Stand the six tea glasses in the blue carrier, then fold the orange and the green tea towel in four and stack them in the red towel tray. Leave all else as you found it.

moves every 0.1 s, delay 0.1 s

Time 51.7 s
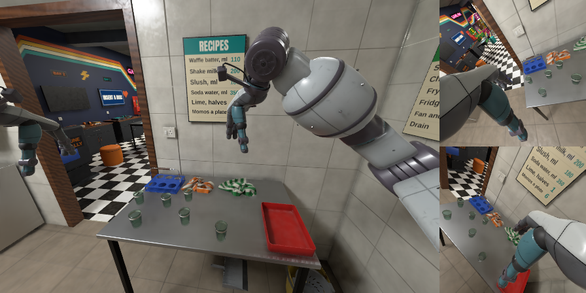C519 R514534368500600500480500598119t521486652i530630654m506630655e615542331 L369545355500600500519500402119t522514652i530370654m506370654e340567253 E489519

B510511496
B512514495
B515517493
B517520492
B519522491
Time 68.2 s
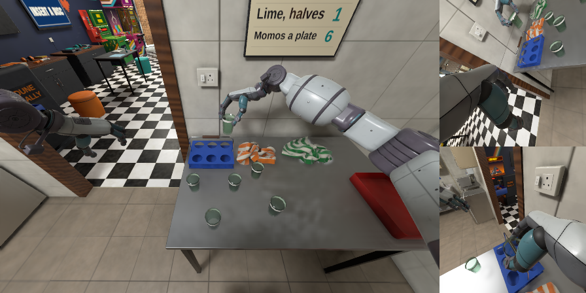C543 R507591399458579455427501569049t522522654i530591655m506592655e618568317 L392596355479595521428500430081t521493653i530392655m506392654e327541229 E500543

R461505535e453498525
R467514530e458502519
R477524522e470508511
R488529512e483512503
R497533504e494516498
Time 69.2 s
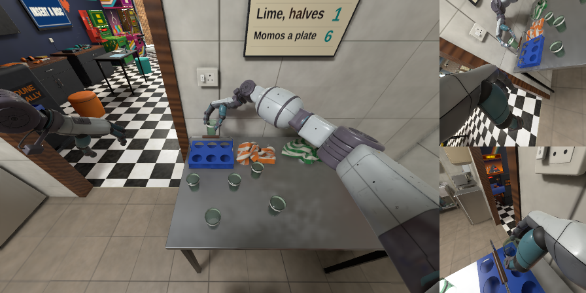C543 R488613416458579456428500569049t522522654i530591655m506592655e593576328 L392596355479595521428500430081t521493653i530392655m506392654e327540229 E500543

R500530500e495514496
R501526500e496512497
R501519500e497509498
R500510500e499504499
hold
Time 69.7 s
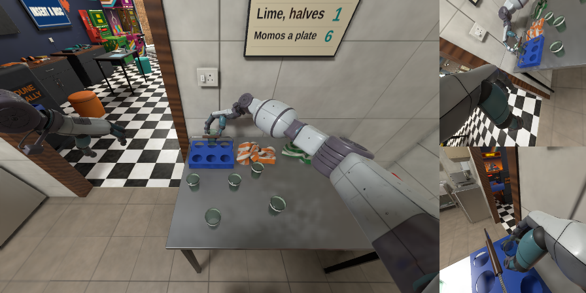C543 R488628416458579455428500569049t522522654i530591655m506592655e590582327 L392596355479595521428500430081t521493653i530392655m506392654e327540228 E500543

hold
hold
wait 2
R500498499
hold
hold
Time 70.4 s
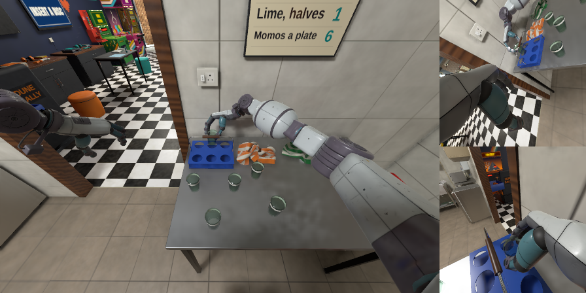C543 R488628416458579456428500569049t522522654i530591655m506592655e590582326 L392596355479595521428500430081t521493653i530392655m506392654e327540228 E500543

hold
R499508500 L512497506501501500500t500501500i500499500m500498500
R498516500 L525495511502502501500t500502500i500498500e504549523
R498522501 L537494517502503502500m500498500e510567538
R499520502 L542490521502504502500
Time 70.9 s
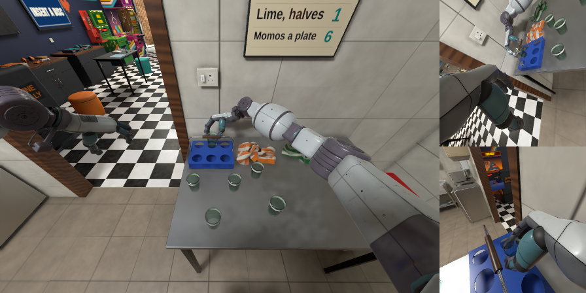C543 R488632416458579456428500569048t523523654i530591654m506592655e589584327 L398595358479595523427501432083t521494653i530390655m506391654e328550233 E500543

R501523500t498519496m501492497 L548489522503504502500
R501527498t497515497i500490498m500493498 L551490522503504503500
R501519499t499505499i500496499m500497499 L554490519504504503500
Rt499497501i500502501m500500501 L555491514504504503500
Rt499496501i500504501m500501501 L556494507504504503500
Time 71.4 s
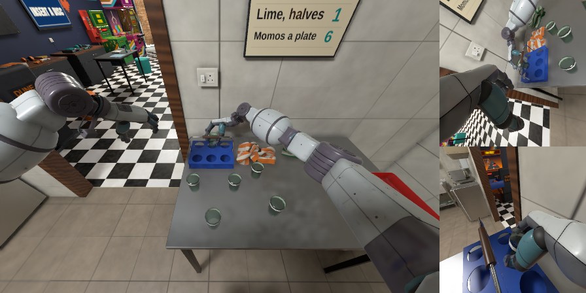C543 R488641416458579455428501569042t524527653i530587654m506591655e586588326 L426590369477592530422501438084t521494653i530390655m506390654e343581265 E500543

R500499499t500495501i500505501 L557496501505505502500
Rt500496500i500503500m500501500 L557498496505505502500
Rt501496500i500504500m500503500 L557500494504505502500
Rt500494500i500506500m500507500 L557500495504505503500
Rt499493500i500508500m500508499 L557501496504505503500
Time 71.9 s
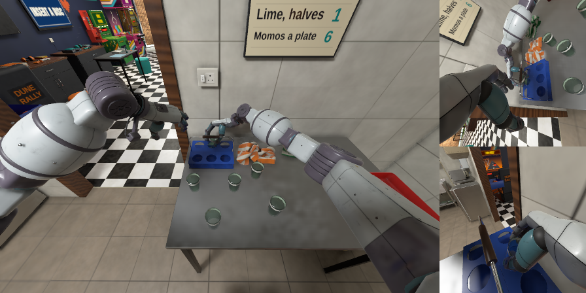C543 R488641416458579456428500569053t524521654i530594655m506594656e586589326 L452589369476589538417502444084t521494653i530390655m506390654e355589282 E500543

Rt498495500 L557501496504505502500
R500499501 L556501495504505502500
R504491504 L555504493504505502500
R509480509t499500500 L554509491504505502500
R515470513t499496500i500504500m500503500 L548521487504504502500
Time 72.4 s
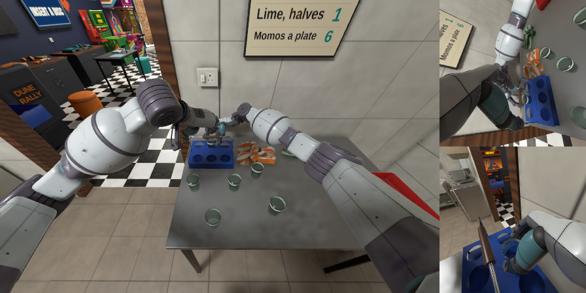C543 R489638417458579456428500569066t522515654i530601655m506601655e586588326 L481590366475585546413501451084t521494653i530390655m506390654e376596300 E500543

R520464513501500500500t499493500i500507500m500507500e509479506 L541532483503503502500
R527462509501500499500e518478503 L535539480502503501500
R533459504e526478499 L533541478503503501500
R537459500502500498500e529480496 L532542478503503501500
R539458498502500498500e530480493 L532542479502504501500
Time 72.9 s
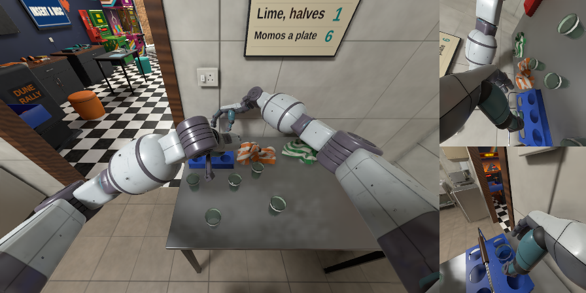C543 R502619421459580457428500569079t521508654i530608655m506608655e593578327 L502607357475582552410501456084t521494653i530390655m506390654e390608302 E500543

R540458498502500498500e528479493 L531541480502503501500
R540460498501500498500e527479493 L530541480502503502500
R540462497501500498500e526480493 L524534483502502501500
R540461496501500498500e525480492 L518524488502502501500
R543466492502499498500e528482487 L510513493
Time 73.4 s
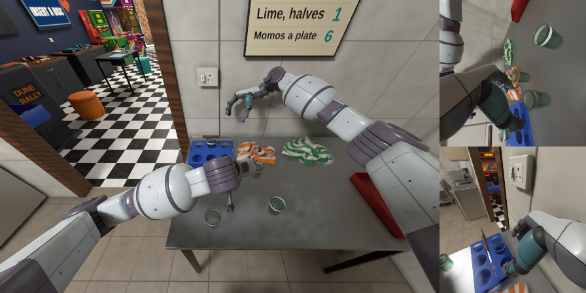C543 R523598420462583460428500570079t521508654i530608655m506608655e608567323 L516627348475579556408500460084t521494653i530390655m506390654e399620297 E500543

R546473486502499498500e532486482 L504505497
R549485480502500497500e537493476
R549492475503500497500e540496471
R549499472503500497500e540498468
R549499471502500497500e538498467
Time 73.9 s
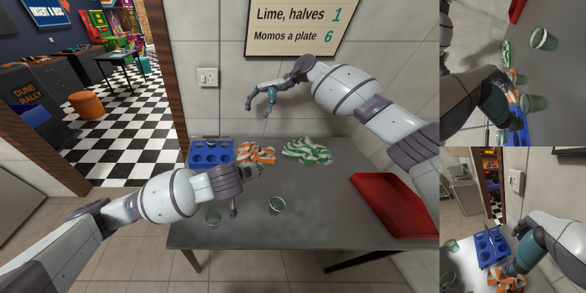C543 R547589411466587465428500570079t521508654i530608655m506608655e627562313 L518629347476579557408500461084t521494653i530390655m506390654e401622296 E500543

R549500471502500497500e536498466
R549500471502499497500e534497465
R549499472502499498500e532495464
R549500472502500497500
R548501471502500497500
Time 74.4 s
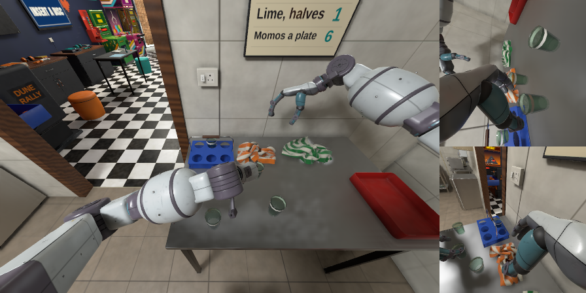C543 R573588397470591470428500570079t521508654i530608655m506608655e646560294 L518629347476579557408500461084t521494653i530390655m506390654e401622296 E500543

R547500469502500497500
R543503465502499497500
R538506460502499497500
R534509456502500497500e525489449
R531510453502500498500e524486446
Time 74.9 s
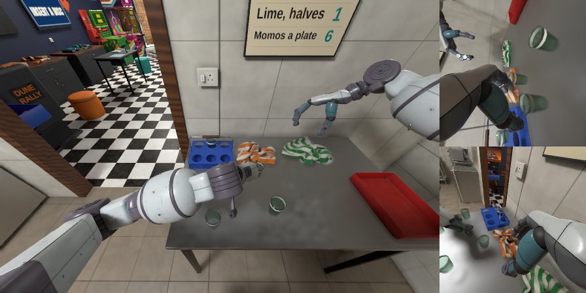C543 R596590378475594475428500570079t521508654i530608655m506608655e660557272 L518629347476579556408500461084t521494653i530390655m506390654e401622296 E500543

R529510453502500498500e521484445
R528511455502500498500
R523507463501500498500
R517507473501500499500
R509505485
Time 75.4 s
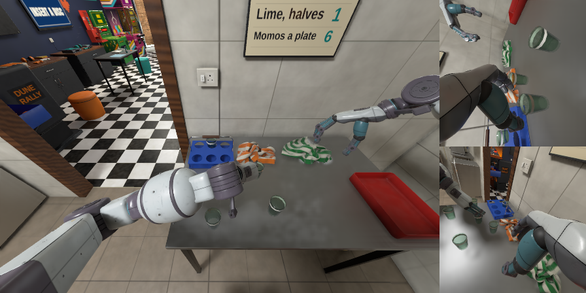C543 R610595357479596479429500570079t521508654i530608655m506608655e670549245 L518629347476579557408500461084t521494653i530390655m506390654e401622297 E500543

hold
hold
hold
R501500500 L499510500
L498520499t500498500i500501500m500502500
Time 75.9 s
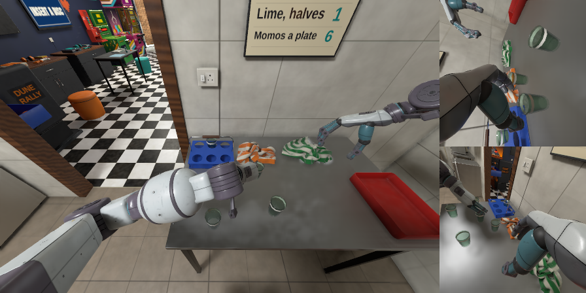C543 R611596354479596479429500570079t521508654i530608655m506608655e671548240 L518629347476579557408500461084t521494653i530390655m506390654e401622296 E500543

L497527499t500495500i500504500m500505500
L498526499
L499523500i500501500m500501500e494504490
L500520500t500489500i500506500m500503500e495503493
L501511500t500499500i500501500m500501500
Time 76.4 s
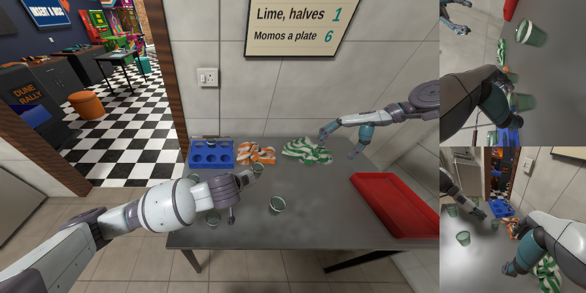C543 R612596354479596479429500570079t521508654i530608655m506608655e671548240 L517642347475579557408500461076t521489653i530393655m506394654e398626291 E500543

L500505499i500501500
Lt500505500m500499500
hold
Lt500498500i500501500m500502500
Lt500495500i500505500m500505500
hold
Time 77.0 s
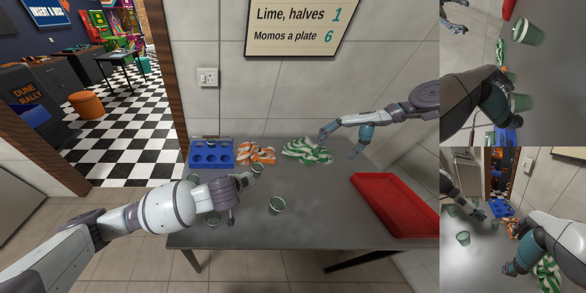C543 R612596354479596479429500570079t521508654i530608655m506608655e671548240 L517644347476579557408500461073t521489653i530395655m506395654e398626290 E500543

Lt500495500i500505500m500505500
Lt500496500i500505500m500505500
Lt500496500i500505500m500505500
Lt500496500i500505500m500505500
Lt500496500i500505500m500505500
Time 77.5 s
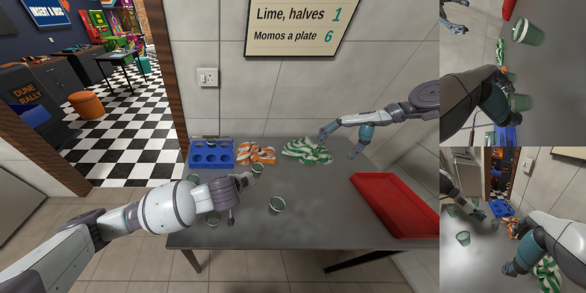C543 R612596354479596479429500570079t521508654i530608655m506608655e671548240 L517644347476579557408500461058t522482653i530403655m506403655e398626290 E500543

Lt500496500i500505500m500501500
Lt500501500i500506500
Lt500499500i500501500m500501500
Lt500492499i500504499m500504499
Lt501483497i500508498m500506498
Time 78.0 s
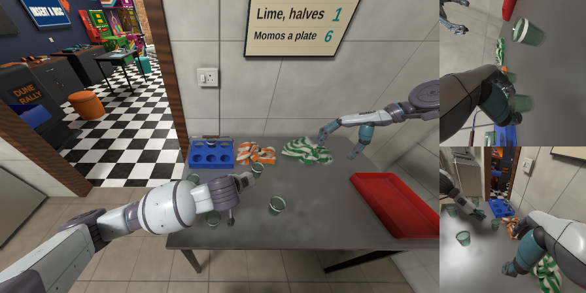C543 R612596354479596479429500570079t521508654i530608655m506608655e671548240 L517644347476579557408500461054t522481653i530409655m506406655e398626290 E500543

Lt501479496i500511497m500507498
L500498501t501481497i500511498
L500489502t501481497i500513498m500508499
L499479506
L496475519m500508498
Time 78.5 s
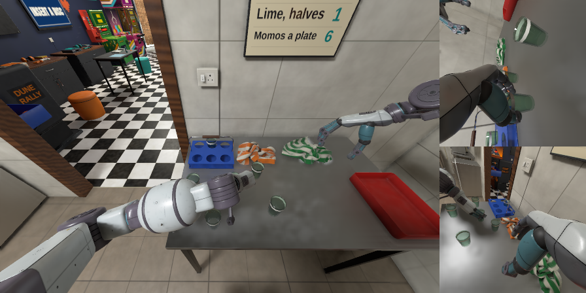C543 R612596354479596479429500570079t521508654i530608655m506608655e671548240 L517641347476579557408500461050t522478653i530409655m506406655e398626290 E500543

L493477533
L491481543
L490484547e495479517
L490486548e495479517
L490486548
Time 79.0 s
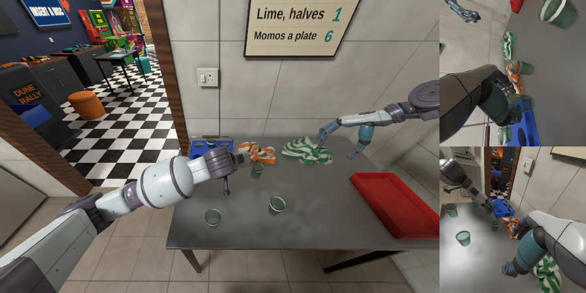C543 R612596354479596479429500570079t521508654i530608655m506608655e671548240 L513631366475579556408499461050t522478653i530410655m506407655e397618299 E500543

R500500500 L490489545
L491491542
L494501529
L497510515
L499511504
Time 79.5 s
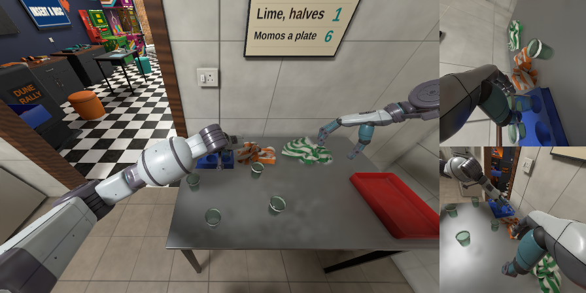C543 R612596354479596479429500570079t521508654i530608655m506608655e671548240 L509628386476579556408500461050t522478653i530410655m506407655e397610305 E500543

hold
hold
hold
R492506495498500501500t500498500i500502500m500502500 L499509499t499481497
R483512490497500502500 L499517499
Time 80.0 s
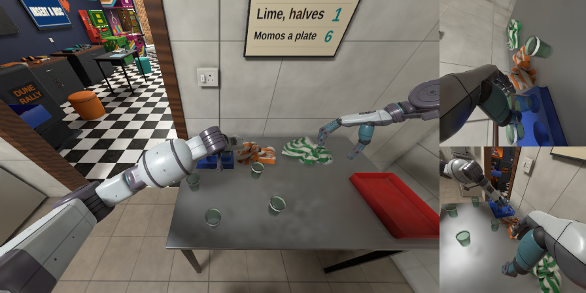C543 R611597354479595478429500570080t521508654i530608655m506609655e671548240 L508631387476579557408500461050t522478653i530410655m506407655e396611304 E500543

R474519485496500504500i500502500 L499522499
R468521482495501506500 L499520500
R465525480494501506500 L500520499
R464526480494501506500 L500519500t500485498i499508499m501506499
R463526480494501507500 L500511501t500495500i500503500m500502500
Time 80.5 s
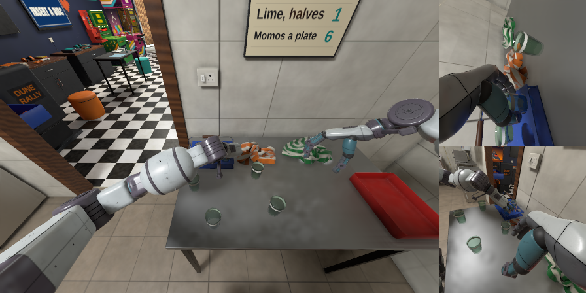C543 R594608344471591470429500571083t521506654i530610655m506610654e671550239 L508642386476579556408500461050t521478653i530410655m506407655e396616300 E500543

R463525479494502507500 Lt500501500i500499500m500499500
R464525479494502507500
R465525479494501506500 Li500499500m500499500
R466525480495501506500 Lt501500500i500499500m500499500
R468522482495501506500 Lt500503500i500497500m500497500
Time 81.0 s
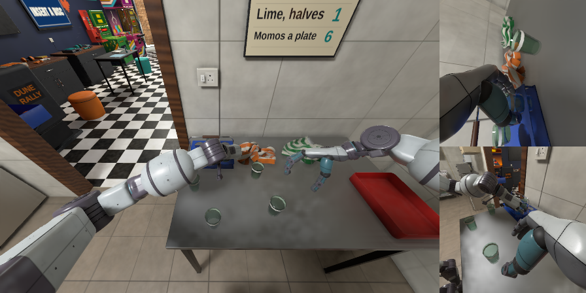C543 R577620334461584462431501572083t521506654i530610655m506610654e671553240 L508643387476579557408500461054t521480653i530408655m506405655e396616300 E500543

R474518486496501505500 Lt500507500i500491500m500494500
R482513490497501504500 Lt500506500
R491507495 Lt500502500
L501498498
L503489493
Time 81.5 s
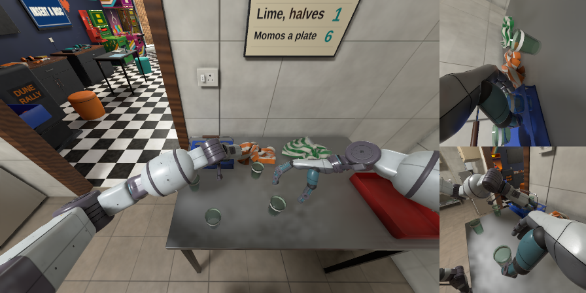C543 R566627329455579458432500573083t521506654i530610655m506610654e670557242 L508643386476579557408500461066t521486653i530400655m506399655e396616299 E500543

L505479488t500501500i500499500m500499500e499493506
L504469484t500504500i500495500m500495500
L500464482498500499500t500507500i500493500m500493500
L490459485496499498500
L479456490495498497500
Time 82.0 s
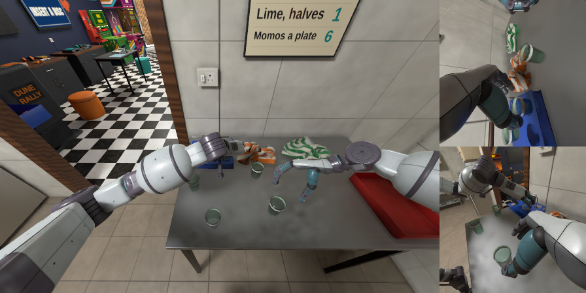C543 R566627329455579458432500573083t521506654i530610655m506610654e670557242 L508627379477580555408501461078t521491653i530393655m506393655e394612302 E500543

L470455494494497497500
L467455495493497496500
L466455495493497496500
L467455495493497496500
L466456495493497496500
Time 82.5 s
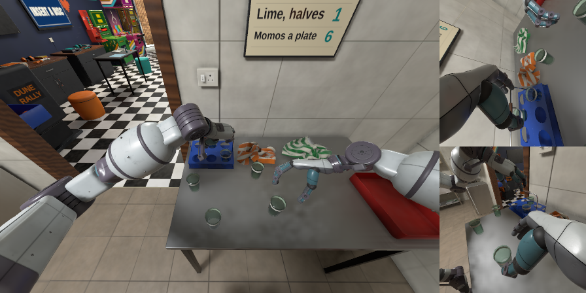C543 R567627329455579458432500573083t521506654i530610655m506610654e670557241 L494606375480586546410503457080t521492653i530392655m506392655e385603303 E500543

L463458496492496496500
L457467495491496495500e469476489
L451475494490496494500
L446486492490496494500
L444493492489495493500
